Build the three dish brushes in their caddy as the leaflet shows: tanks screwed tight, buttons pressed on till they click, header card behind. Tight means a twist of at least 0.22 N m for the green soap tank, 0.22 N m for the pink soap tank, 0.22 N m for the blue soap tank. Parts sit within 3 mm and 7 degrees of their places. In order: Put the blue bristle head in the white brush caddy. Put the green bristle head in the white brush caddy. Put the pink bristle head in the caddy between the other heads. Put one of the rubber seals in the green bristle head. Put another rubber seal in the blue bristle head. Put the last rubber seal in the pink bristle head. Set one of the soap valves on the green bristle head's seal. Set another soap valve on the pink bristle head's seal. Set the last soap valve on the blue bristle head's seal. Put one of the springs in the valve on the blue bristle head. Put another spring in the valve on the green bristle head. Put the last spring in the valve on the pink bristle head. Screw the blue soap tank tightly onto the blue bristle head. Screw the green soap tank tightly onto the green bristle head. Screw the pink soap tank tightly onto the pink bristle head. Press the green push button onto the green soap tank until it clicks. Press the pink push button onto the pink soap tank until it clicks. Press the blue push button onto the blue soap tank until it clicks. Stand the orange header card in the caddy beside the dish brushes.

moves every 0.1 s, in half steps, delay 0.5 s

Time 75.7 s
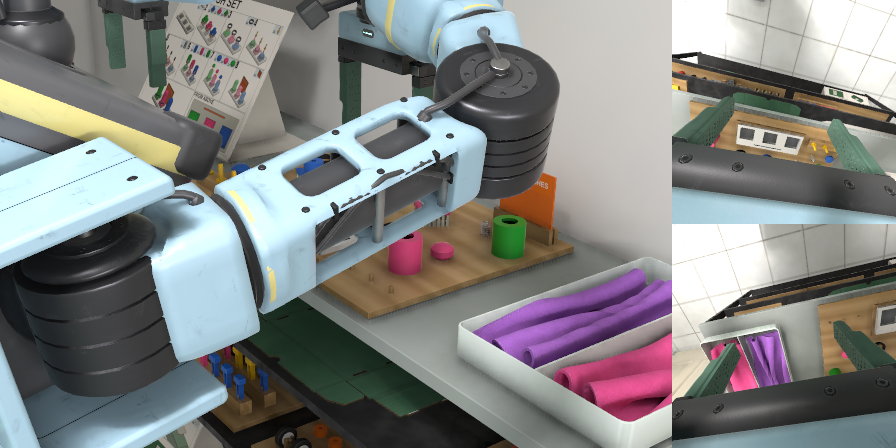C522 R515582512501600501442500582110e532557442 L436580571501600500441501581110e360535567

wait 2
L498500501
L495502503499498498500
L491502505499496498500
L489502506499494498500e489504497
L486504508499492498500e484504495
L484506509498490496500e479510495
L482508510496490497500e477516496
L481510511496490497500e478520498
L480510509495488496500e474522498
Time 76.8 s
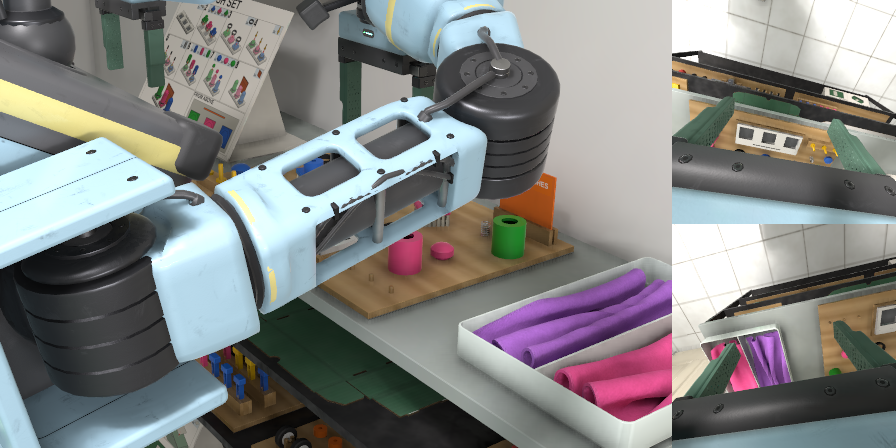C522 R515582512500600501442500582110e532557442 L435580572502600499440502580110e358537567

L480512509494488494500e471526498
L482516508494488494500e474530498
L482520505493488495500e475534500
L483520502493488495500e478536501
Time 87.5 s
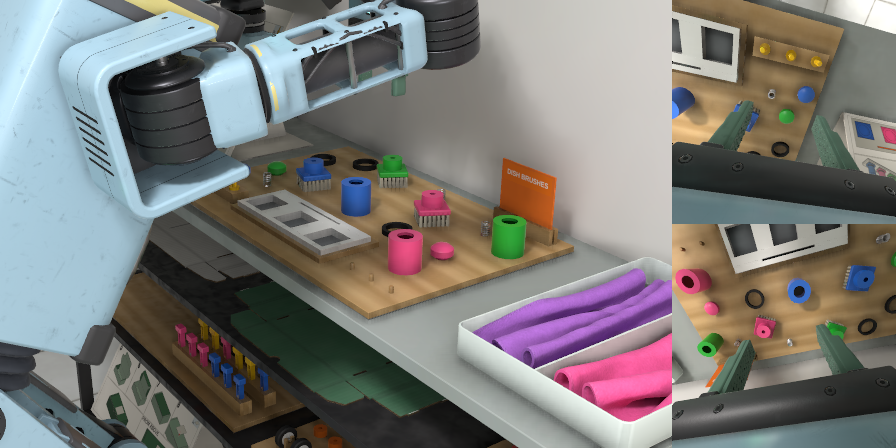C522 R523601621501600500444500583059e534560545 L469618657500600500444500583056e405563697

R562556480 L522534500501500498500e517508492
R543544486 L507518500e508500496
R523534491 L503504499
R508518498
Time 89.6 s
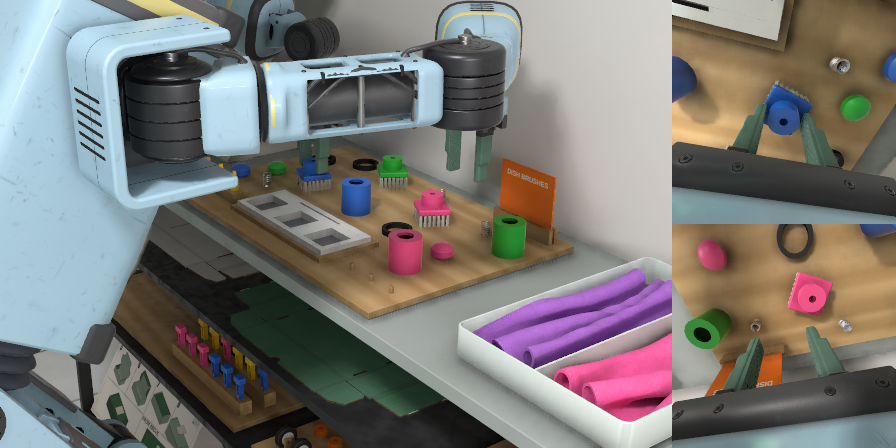C522 R552628612501600501443499582051e538573535 L492640656501600500444500583041e424573691

L501478496500498500500
L502456489500496500500
L504440466500492500500
L506436439500490500500e526464484
L509448416500490500500e540464474
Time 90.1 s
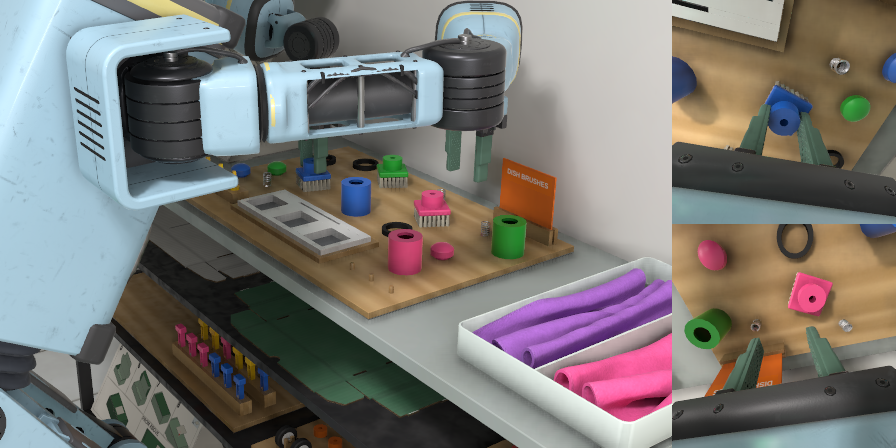C522 R552628612500600501443499582051e538573535 L492641656501600500444500583032e424573691

L510470405500488500500e550476466
L509486399498488499500e557488459
L508498396497490501500e556494458
L510504398498490499500
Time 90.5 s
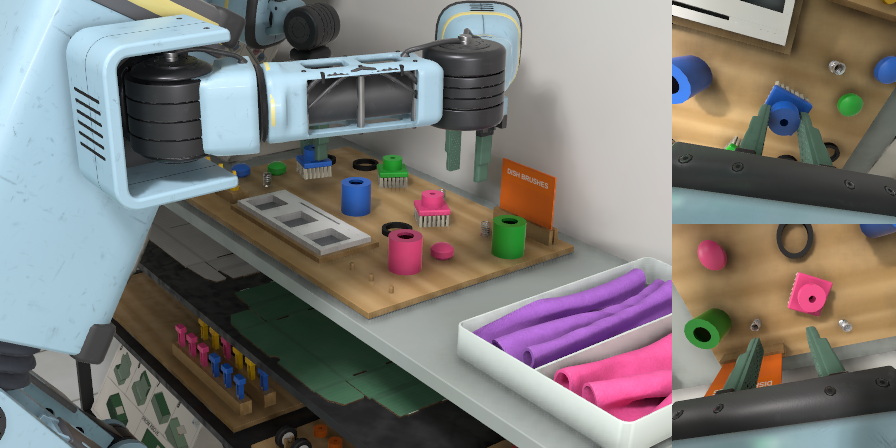C522 R552628612501600501443500582051e538574535 L492630650501600500440500580032e427567689

L510510398500488500500
L508518396500488500500
L509520399498490499500
L509524406498490499500e550510437
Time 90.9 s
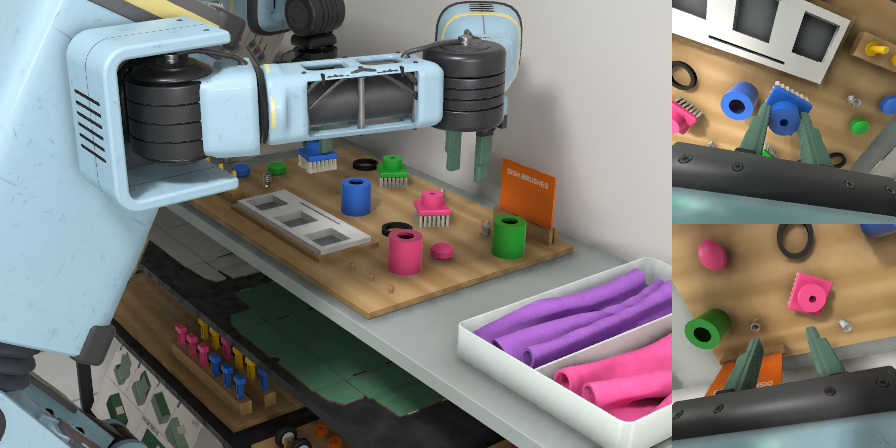C522 R552628612500600501443500582051e538574535 L494625629501600500433500575032e439563680

L506528417498490499500e544512440
L505528443500492500500e528514459
L504526469500494500500e516510473
L501516488e506510492
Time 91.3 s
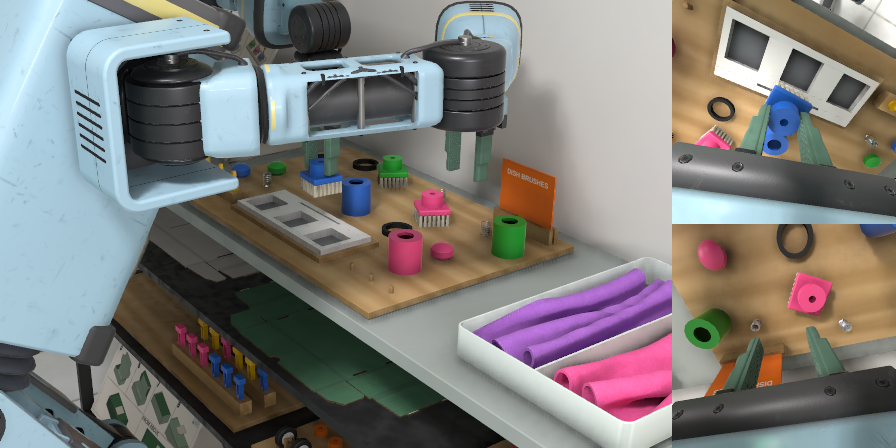C522 R552628612500600501443499582051e538574535 L496628607501600501427500569032e452565667

L499506497e501504498
hold
hold
hold
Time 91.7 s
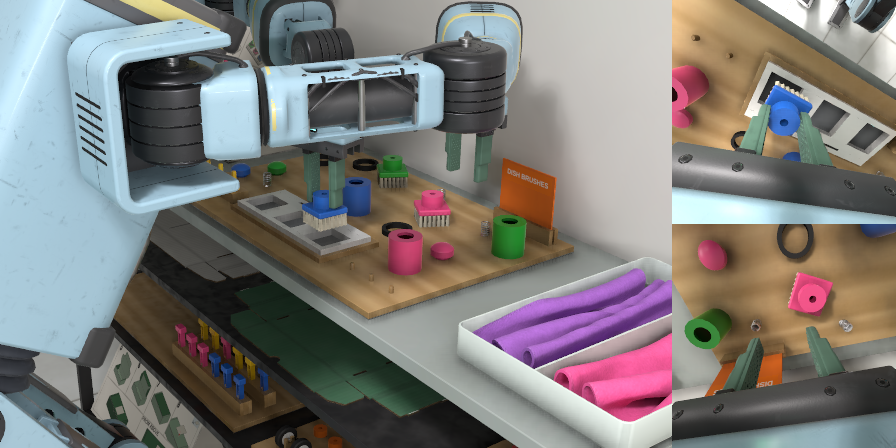C522 R552627612501600501443499582051e538574535 L498634592501600501423500564032e459567657

L501504503
L502508504
L502510504
L502510501
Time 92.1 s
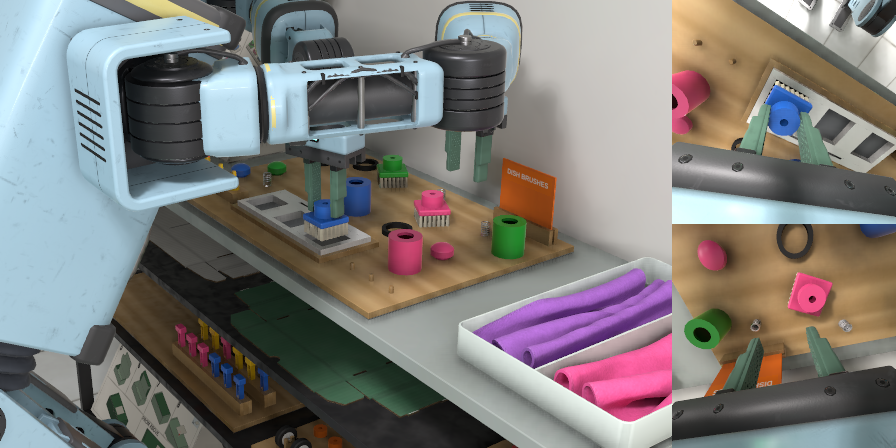C522 R552628612501600501443499582051e538574535 L498635591501600501422501563032e459568657

L500510500
L500508500
L500508500
L500510500
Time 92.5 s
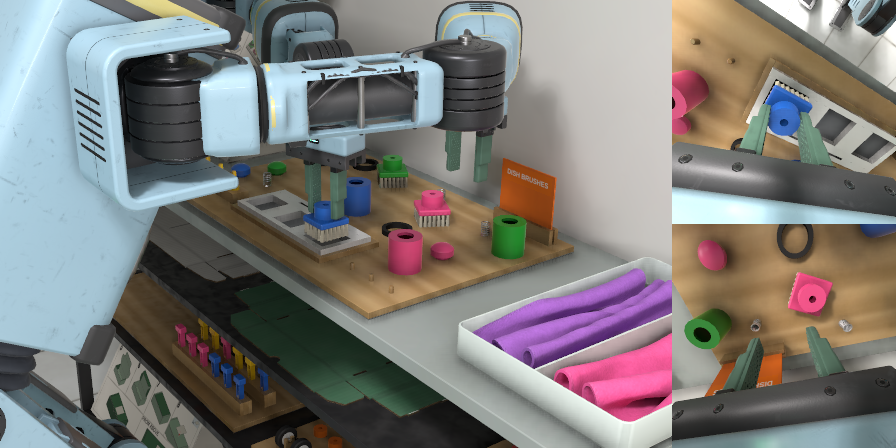C522 R552628612500600501443499582051e538574535 L498636591501600500422500563032e459569657

L500510500
L500506500
hold
hold
